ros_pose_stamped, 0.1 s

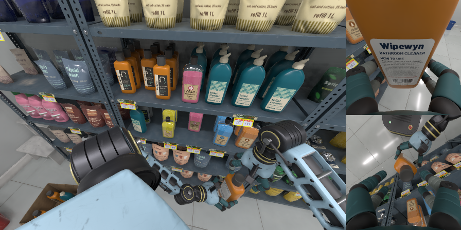R 418 92 1022, 1 0 -100, -21 98 0, 64, tips 19 -40 131, 19 40 131, -19 40 131, -19 -40 131. L 415 101 828, 84 -38 -38, -42 -91 -1, 71, tips 19 42 131, 19 -45 131, -19 -45 131, -19 43 131. Camera 100 72 1487, 41 61 -68, 83 -56 0
right_pose: {position: {x: 0.4184, y: 0.0924, z: 1.0222}, orientation: {x: -0.106, y: 0.994, z: 0.001, w: 0.004}}
right_gripper: {position: 0.0640}
right_thumb: {thumb_x: 0.0187, thumb_y: -0.0401, thumb_z: 0.1312}
right_index: {index_x: 0.0186, index_y: 0.0401, index_z: 0.1314}
right_middle: {middle_x: -0.0186, middle_y: 0.0396, middle_z: 0.1312}
right_ring: {ring_x: -0.0186, ring_y: -0.0403, ring_z: 0.1308}
left_pose: {position: {x: 0.4149, y: 0.1013, z: 0.8284}, orientation: {x: 0.812, y: -0.179, z: 0.543, w: 0.116}}
left_gripper: {position: 0.0709}
left_thumb: {thumb_x: 0.0188, thumb_y: 0.0424, thumb_z: 0.1307}
left_index: {index_x: 0.0186, index_y: -0.0446, index_z: 0.1311}
left_middle: {middle_x: -0.0186, middle_y: -0.0447, middle_z: 0.1311}
left_ring: {ring_x: -0.0186, ring_y: 0.0431, ring_z: 0.1309}

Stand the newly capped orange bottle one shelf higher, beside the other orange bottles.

right_pose: {position: {x: 0.4079, y: 0.0579, z: 1.0396}, orientation: {x: -0.184, y: 0.983, z: -0.002, w: 0.001}}
right_gripper: {position: 0.0641}
right_thumb: {thumb_x: 0.0188, thumb_y: -0.0399, thumb_z: 0.1312}
right_index: {index_x: 0.0186, index_y: 0.0399, index_z: 0.1315}
right_middle: {middle_x: -0.0186, middle_y: 0.0395, middle_z: 0.1309}
right_ring: {ring_x: -0.0186, ring_y: -0.0402, ring_z: 0.1309}
left_pose: {position: {x: 0.4073, y: 0.1254, z: 0.8377}, orientation: {x: 0.816, y: -0.156, z: 0.547, w: 0.097}}
left_gripper: {position: 0.0563}
left_thumb: {thumb_x: 0.0186, thumb_y: 0.0074, thumb_z: 0.1231}
left_index: {index_x: 0.0196, index_y: 0.0084, index_z: 0.1131}
left_middle: {middle_x: -0.0176, middle_y: 0.0083, middle_z: 0.1131}
left_ring: {ring_x: -0.0176, ring_y: -0.0070, ring_z: 0.1140}
